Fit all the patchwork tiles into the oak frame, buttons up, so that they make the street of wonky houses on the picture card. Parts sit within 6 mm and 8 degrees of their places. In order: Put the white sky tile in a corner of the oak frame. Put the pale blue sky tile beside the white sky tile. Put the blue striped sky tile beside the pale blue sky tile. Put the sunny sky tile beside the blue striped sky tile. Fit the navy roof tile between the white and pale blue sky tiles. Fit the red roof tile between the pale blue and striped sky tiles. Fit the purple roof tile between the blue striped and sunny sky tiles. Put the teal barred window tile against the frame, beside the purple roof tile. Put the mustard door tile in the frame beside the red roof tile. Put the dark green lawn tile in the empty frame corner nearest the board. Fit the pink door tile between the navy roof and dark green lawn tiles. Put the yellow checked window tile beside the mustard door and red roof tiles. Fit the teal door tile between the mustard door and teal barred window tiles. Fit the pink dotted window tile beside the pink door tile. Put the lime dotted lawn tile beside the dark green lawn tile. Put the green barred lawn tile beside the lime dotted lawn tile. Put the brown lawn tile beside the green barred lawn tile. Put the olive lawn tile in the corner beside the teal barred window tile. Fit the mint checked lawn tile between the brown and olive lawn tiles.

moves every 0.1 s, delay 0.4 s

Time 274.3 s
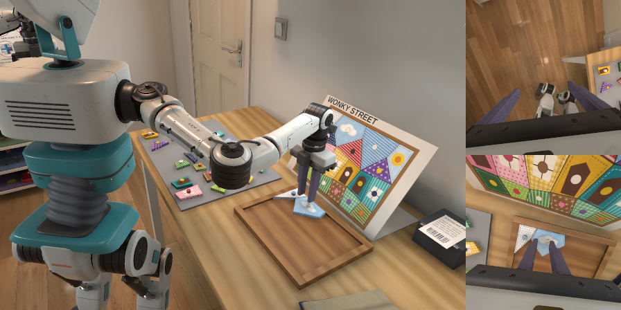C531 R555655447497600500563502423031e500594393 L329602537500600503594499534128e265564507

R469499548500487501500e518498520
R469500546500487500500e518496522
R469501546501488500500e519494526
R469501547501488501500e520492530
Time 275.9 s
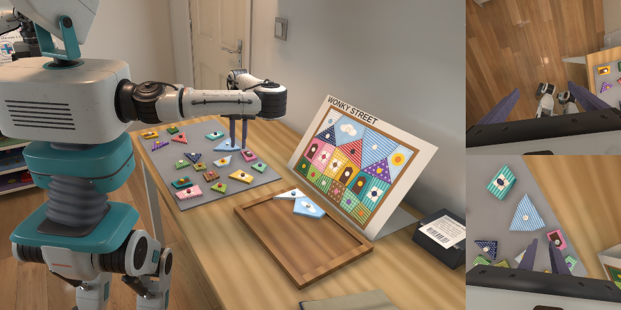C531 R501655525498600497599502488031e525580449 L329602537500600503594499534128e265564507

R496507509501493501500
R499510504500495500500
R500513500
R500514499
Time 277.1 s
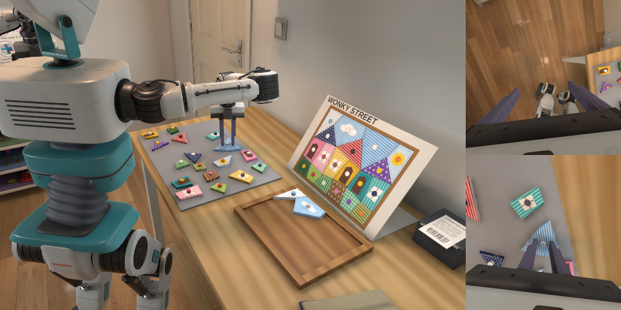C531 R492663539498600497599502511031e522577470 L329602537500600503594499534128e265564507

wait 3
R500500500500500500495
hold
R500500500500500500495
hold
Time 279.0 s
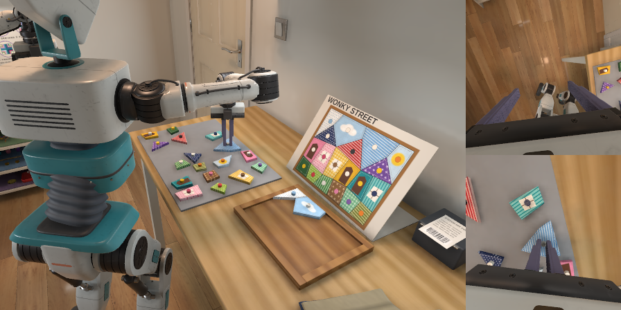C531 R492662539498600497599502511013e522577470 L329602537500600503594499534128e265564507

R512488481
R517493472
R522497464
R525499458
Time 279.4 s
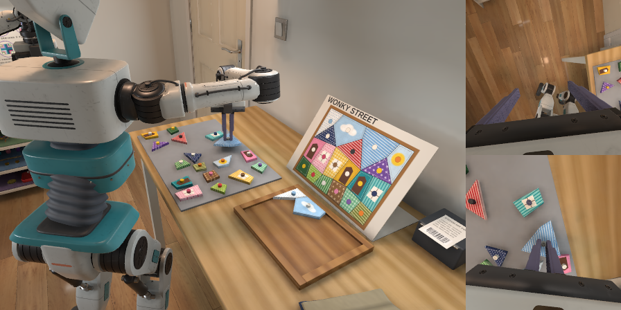C531 R493655537498600497599502511013e522576468 L329602537500600503594499534128e265564507

R527499455
R528499453
R528500452e489519447
R529501452499499500500e485521450
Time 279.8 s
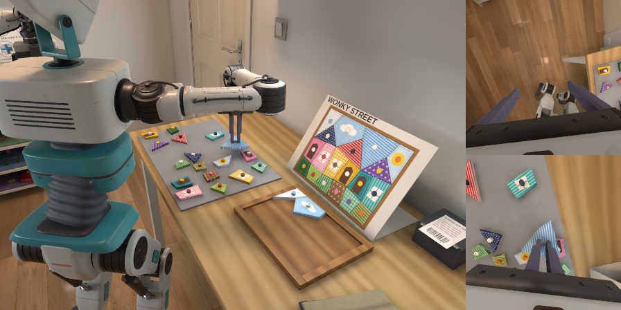C531 R501652524498600498599502511013e525578453 L329602537500600503594499534128e265564507

R529501454
R529501455
R530501454
R531500454
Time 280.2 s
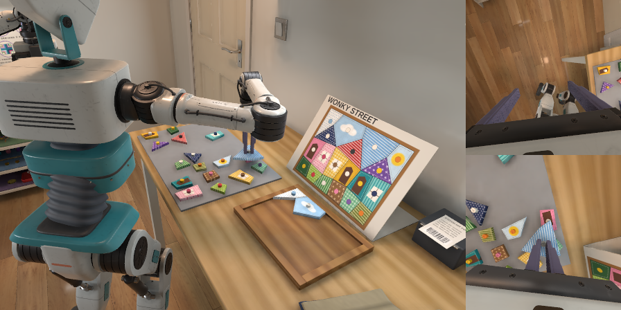C531 R515652500498600498599502511013e520588424 L329602537500600503594499534128e264564507

R531499454e479509471
R530499454e480508475
R528499454
R526499454e483491478
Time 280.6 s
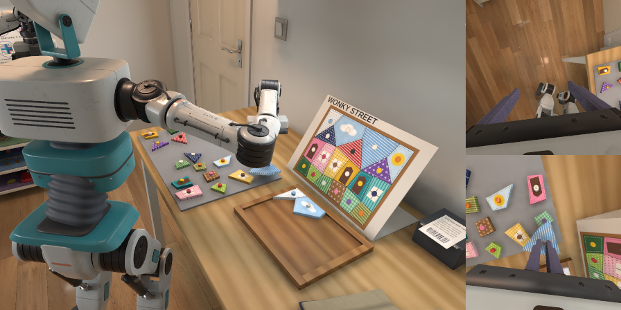C531 R527652483498600497599503512013e514592410 L329602537500600503594499534128e264563507

R526500454e484488480
R527499453e486494485
R529499452e488497489
R531500452500499499500e491498492
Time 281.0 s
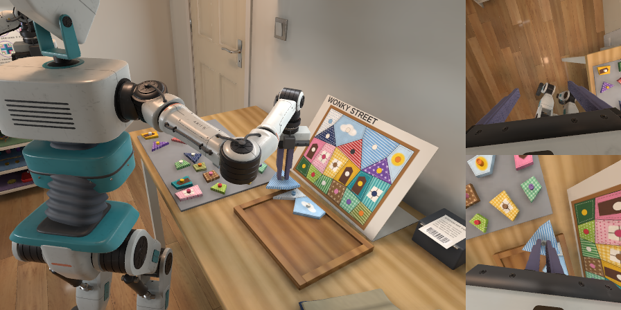C531 R541652460498600497599503512013e503593396 L329602537500600503594499534128e265564507

R531503453e496498496
R527505459e500498499
R522505465e502498501
R517506473e503499502
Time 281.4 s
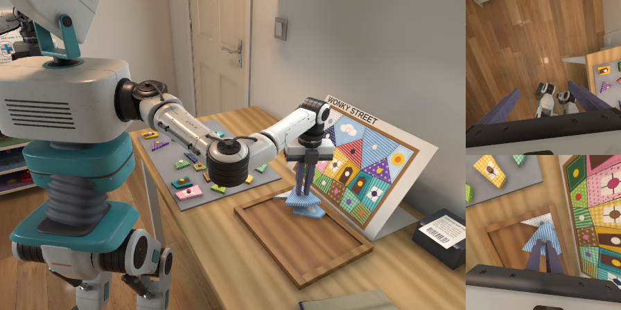C531 R554652439498600498599503512013e498591391 L329602537500600503594499534128e264563507

R513506480e503500502
R509505486
R505503492
R502502497
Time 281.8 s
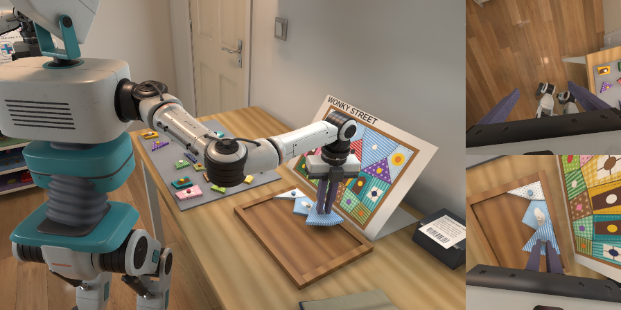C531 R564654423498600498599502513013e498590391 L329602537500600503594499534128e264563507

hold
hold
hold
hold
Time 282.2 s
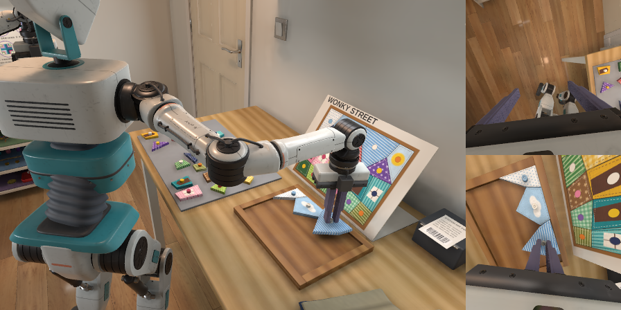C531 R567656419498600497599502513013e498590391 L329602537500600503594499534128e265564507

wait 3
R500501500499501500500
R500502500497502500500
R501503500497502500500
R501503500
R500503500
R500504501
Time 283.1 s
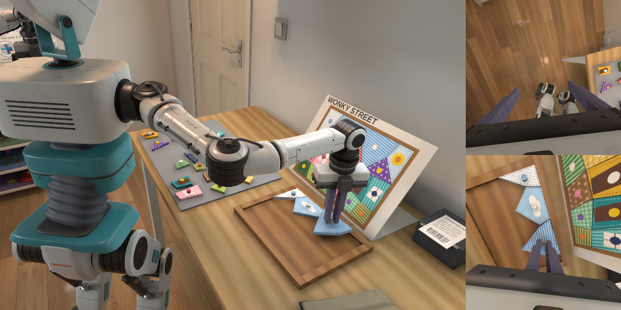C531 R567656419499600496599502512013e499590392 L329602537500600503594499534128e265564507

R500504500
R501504500
R500504500
R500504500
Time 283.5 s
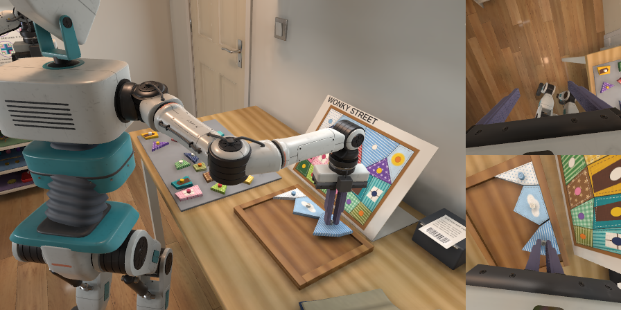C531 R567657419498600494599502510013e499590392 L329602537500600503594499534128e265564507

hold
R500501501
R500501501
R500501501
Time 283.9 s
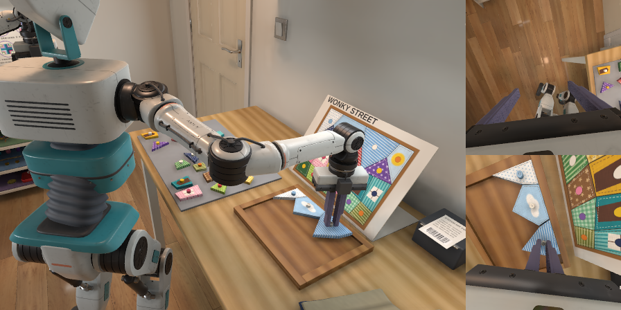C531 R567659419498600494599502510013e499591392 L329602537500600503594499534128e265564507

R500501501
R500502501
hold
R500501501
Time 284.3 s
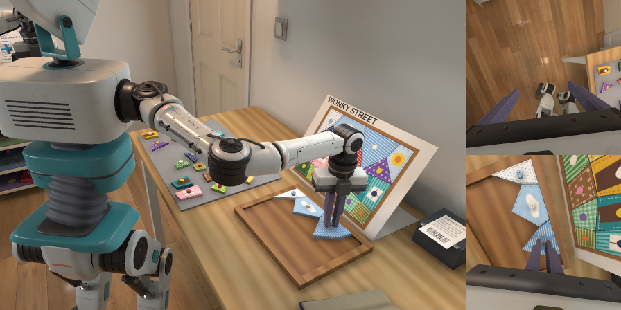C531 R567660419498600494599502510013e499591392 L329602537500600503594499534128e265564507

hold
hold
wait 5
R500501501500500500517
hold
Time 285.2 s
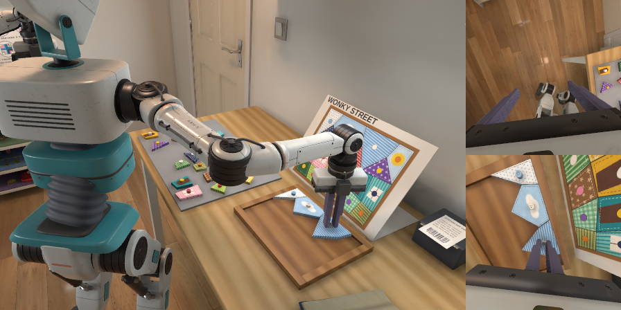C531 R567660420498600494599502510013e500591392 L329602537500600503594499534128e265564507

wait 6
R500494500
R500487501
R499485502500498500500
R497486505500495500500e499499499
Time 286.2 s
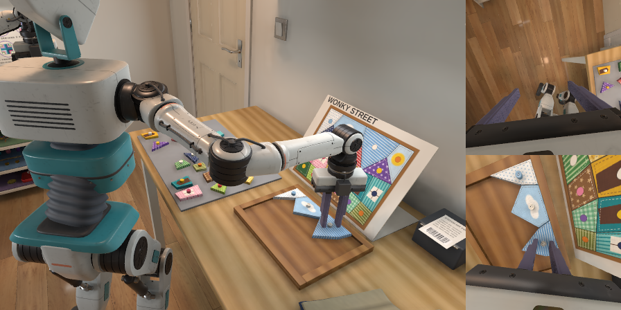C531 R567661420498600494599502510030e500591392 L329602537500600503594499534128e265564507

R492489511500492500500
R487493518501489501500
R482497526501486501500
R478500533500484500500
